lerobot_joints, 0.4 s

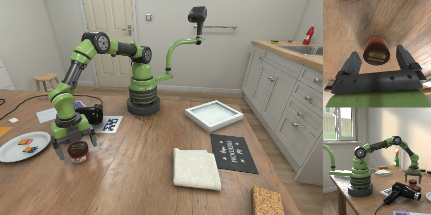R joints 64 67 70 -13 51 -77, 178 -361 47, 0 0 -100, 0 100 0, 90. Camera 669 -383 424, -70 53 -48, 60 80 0
{"j1.pos": 63.9, "j2.pos": 66.9, "j3.pos": 69.7, "j4.pos": -13.1, "j5.pos": 50.7, "j6.pos": -77.3, "grip.pos": 96}

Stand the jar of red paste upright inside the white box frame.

{"j1.pos": 64.0, "j2.pos": 70.5, "j3.pos": 67.9, "j4.pos": -12.5, "j5.pos": 48.5, "j6.pos": -76.8, "grip.pos": 96}
